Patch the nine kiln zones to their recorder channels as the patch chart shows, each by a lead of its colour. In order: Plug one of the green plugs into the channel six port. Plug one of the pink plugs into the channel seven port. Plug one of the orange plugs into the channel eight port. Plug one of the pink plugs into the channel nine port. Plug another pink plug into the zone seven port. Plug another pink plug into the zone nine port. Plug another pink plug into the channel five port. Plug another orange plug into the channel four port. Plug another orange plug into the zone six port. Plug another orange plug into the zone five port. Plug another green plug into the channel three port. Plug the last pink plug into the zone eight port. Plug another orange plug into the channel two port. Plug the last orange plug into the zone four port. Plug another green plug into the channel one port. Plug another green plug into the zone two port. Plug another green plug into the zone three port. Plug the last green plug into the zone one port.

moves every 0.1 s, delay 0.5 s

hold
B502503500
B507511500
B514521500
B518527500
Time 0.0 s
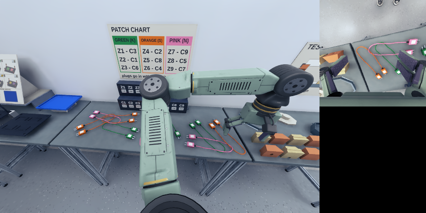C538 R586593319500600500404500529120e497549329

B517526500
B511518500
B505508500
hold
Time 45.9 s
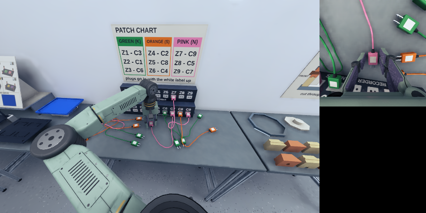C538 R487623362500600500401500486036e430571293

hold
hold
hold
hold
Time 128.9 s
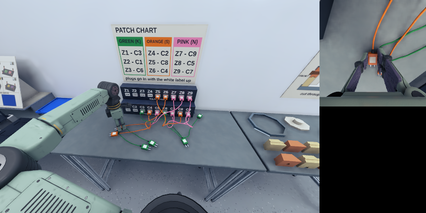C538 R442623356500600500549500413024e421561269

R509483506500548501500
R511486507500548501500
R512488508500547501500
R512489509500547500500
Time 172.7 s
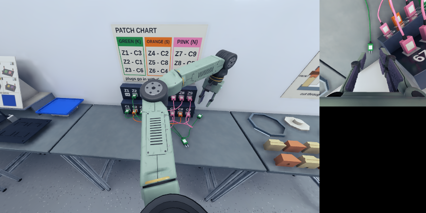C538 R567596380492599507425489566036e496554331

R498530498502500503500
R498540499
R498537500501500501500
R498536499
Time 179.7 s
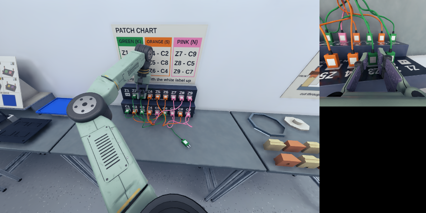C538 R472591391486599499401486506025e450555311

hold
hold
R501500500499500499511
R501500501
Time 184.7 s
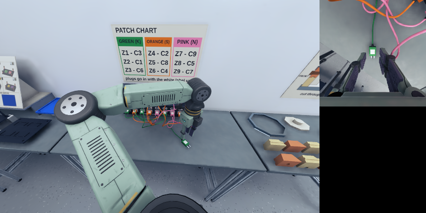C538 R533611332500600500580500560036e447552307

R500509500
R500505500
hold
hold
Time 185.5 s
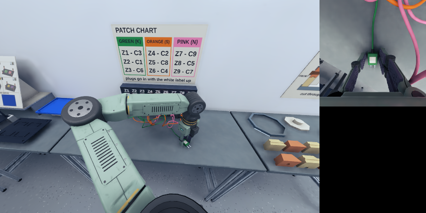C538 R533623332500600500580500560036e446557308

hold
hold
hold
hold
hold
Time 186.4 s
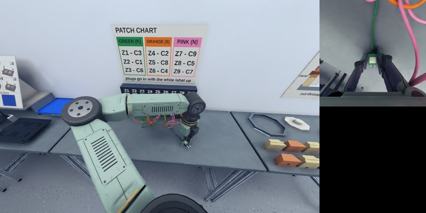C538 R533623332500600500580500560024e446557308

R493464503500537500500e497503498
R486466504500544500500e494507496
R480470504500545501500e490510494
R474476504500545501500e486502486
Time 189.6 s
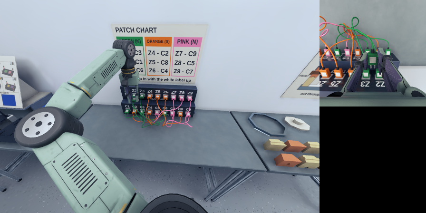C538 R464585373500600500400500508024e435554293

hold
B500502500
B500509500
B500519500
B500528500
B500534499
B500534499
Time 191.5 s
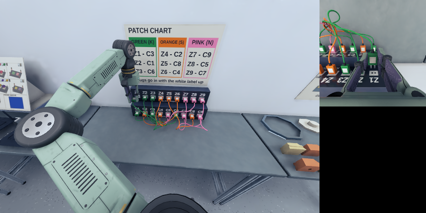C538 R464585373500600500400500508024e435554293

R501513518500501501500
R501507511
hold
hold
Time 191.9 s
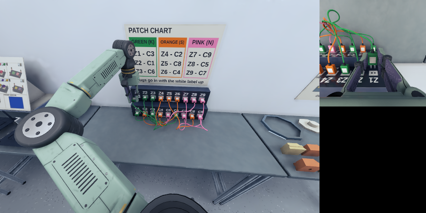C538 R464585374500600500400500508024e435555294

hold
R500499502
R500499504501500499500
R500500506
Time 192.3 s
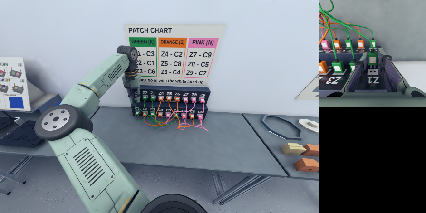C538 R464591381500600499400500508024e438557299

R500500507
R500500509
R500500509
R501500510
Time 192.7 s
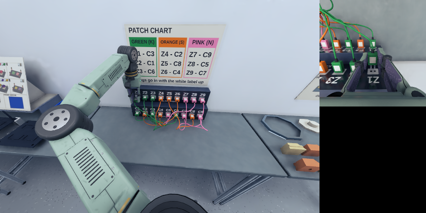C538 R464591381500600500400500508024e438557299

R501499511
R501499511
R501500511
hold
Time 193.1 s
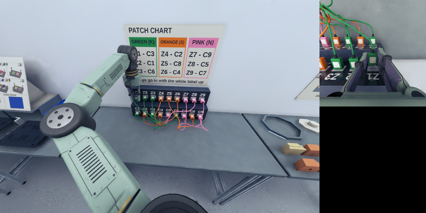C538 R464591384501600500400501508024e439557301

R501500507
hold
R500500507502500500500
hold
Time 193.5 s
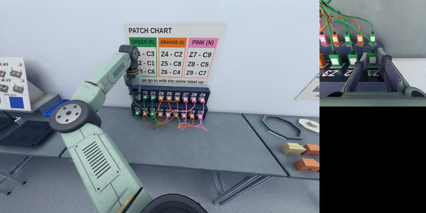C538 R464591388500600499400500508024e443557305

hold
R500500502
R500500498
hold
R500499498
hold
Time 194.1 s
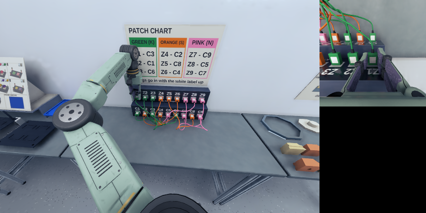C538 R464591388500600498400500508024e443557306

hold
R500499499500500500512
R500499500
hold
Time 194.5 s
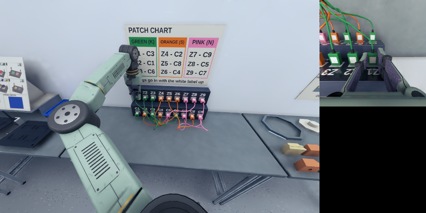C539 R464591387500600501400500508024e442557303

hold
hold
hold
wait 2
R500488498
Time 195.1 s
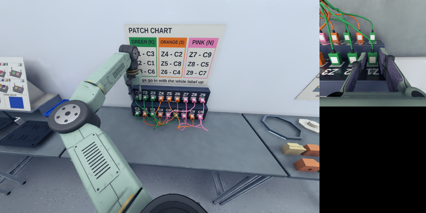C538 R464591387500600501400500508036e442557304

R499477493
R498474479
R497479464499500500534
R496487455
R495493451
R495498454e479491459
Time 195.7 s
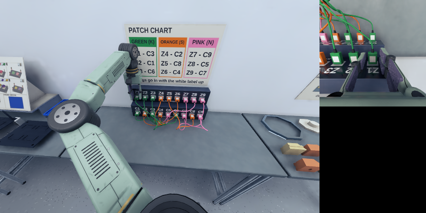C539 R464586386500600501400500508036e442555303

R496499460e485486462
R498499470
R498499478
R499500489
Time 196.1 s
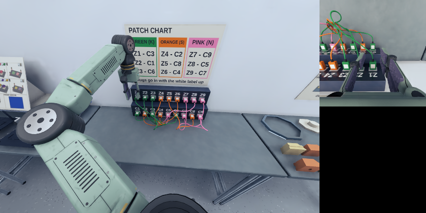C538 R463580369500600501400500508047e433552290

hold
hold
hold
hold
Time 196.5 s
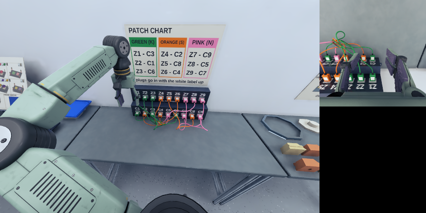C538 R462580357500600501400500508070e429549279

hold
hold
hold
hold
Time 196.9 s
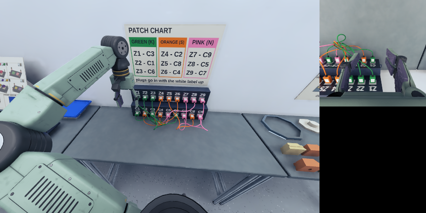C538 R462580355500600500400500508070e428549277

hold
hold
hold
hold
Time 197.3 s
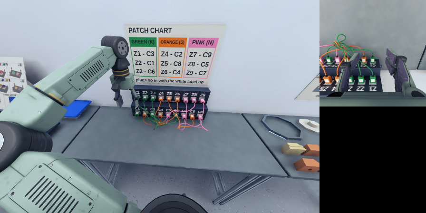C538 R462580355500600500400500508070e428549277

hold
hold
hold
hold
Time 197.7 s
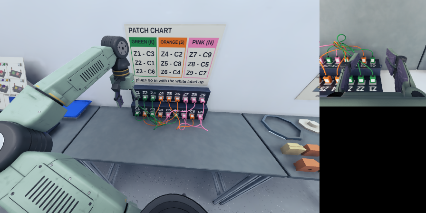C538 R462580355500600500400500508070e428549277

done
